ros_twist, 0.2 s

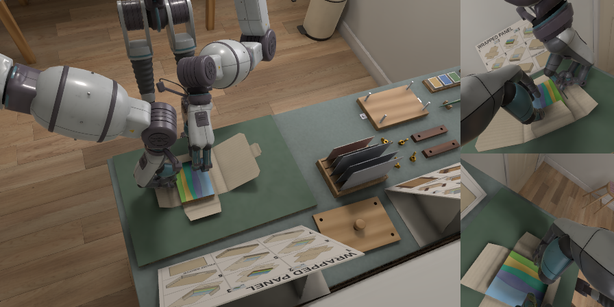R 602 -106 36, 4 46 -89, 3 -89 -45, 0, tips 30 54 100, 26 59 153, 9 55 93. L 560 -19 69, 18 -14 -97, -98 -3 -18, 31, tips 21 -33 154, 30 -84 154, 6 -84 155. Base. Camera 1029 -133 940, -46 22 -86, 30 95 8

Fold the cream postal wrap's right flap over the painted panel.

right_twist: {linear: {x: -0.010, y: 0.003, z: -0.002}, angular: {x: 0.00, y: 0.00, z: 0.00}}
right_gripper: {position: 0.000}
right_thumb: {thumb_x: 0.000, thumb_y: 0.000, thumb_z: 0.000}
right_index: {index_x: 0.000, index_y: 0.000, index_z: 0.000}
right_middle: {middle_x: 0.000, middle_y: 0.000, middle_z: 0.000}
left_twist: {linear: {x: -0.004, y: 0.003, z: -0.005}, angular: {x: 0.00, y: 0.00, z: 0.00}}
left_gripper: {position: 0.032}
left_thumb: {thumb_x: 0.007, thumb_y: 0.005, thumb_z: 0.004}
left_index: {index_x: 0.000, index_y: 0.000, index_z: 0.000}
left_middle: {middle_x: 0.000, middle_y: 0.000, middle_z: 0.000}
cmd_vel: {linear: {x: 0.000, y: 0.000}, angular: {z: 0.00}}
